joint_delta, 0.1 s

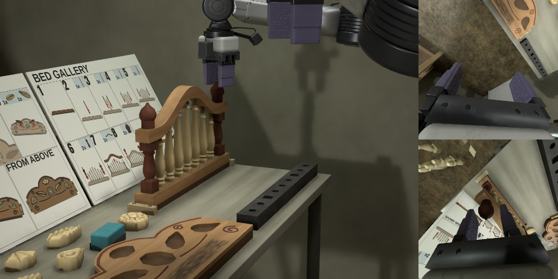R joints 71 84 -61 71 85 -98 141, 415 -708 215, 0 0 -100, -43 90 0, 44. L joints 95 2 -66 90 96 -114 90, 443 -77 364, 0 0 -100, 0 -100 0, 94. Torso joints 343. Base. Camera 729 793 419, -18 -96 -22, -98 19 -1

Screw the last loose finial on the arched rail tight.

R507537514564518473471500 L500500500501500500501500 B500500500
